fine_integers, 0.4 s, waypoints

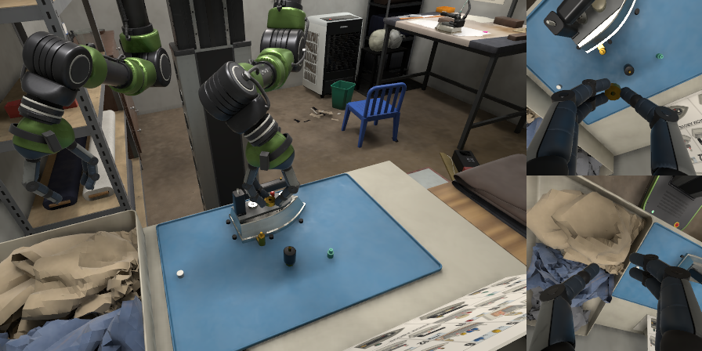R 386 -409 1050, 0 1 -100, -48 88 1, 41, tips 0 -30 145, 12 29 147, -12 29 146. L 508 -43 994, -2 0 -100, 60 80 -1, 13, tips 0 16 145, 12 -14 145, -12 -15 146. Base. Camera 975 -220 1419, -76 26 -59, 36 93 -4
38610,-40861,105049,7802,-30414,-97,4128,0,-2960,14538,1152,2899,14670,-1151,2857,14615,50761,-4312,99369,-9831,-29661,144,1338,0,1631,14462,1151,-1365,14537,-1151,-1467,14568,0,0,0

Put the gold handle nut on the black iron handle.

38151,-42350,102289,7143,-30604,69,4142,0,-2983,14542,1152,2928,14676,-1152,2831,14608,41061,-6848,97645,-12363,-28509,73,0,0,793,14155,1152,-725,14286,-1152,-641,14237,0,2,-3
